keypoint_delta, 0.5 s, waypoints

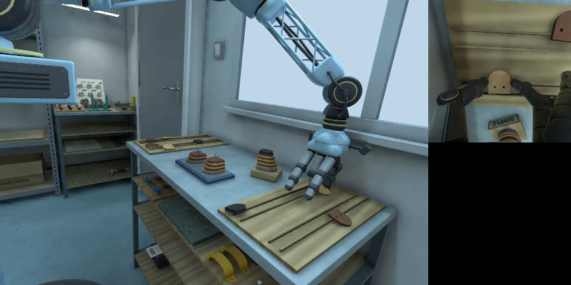R 346 275 625, 0 100 0, -81 0 -59, 45, tips 0 -35 176, 30 122 159, 0 33 178, -30 122 159. Base. Camera 307, 2 25 97, 100 -7 0

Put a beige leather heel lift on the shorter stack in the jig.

R497489498486500492512500509t500507498i500485511m500489497r500485511
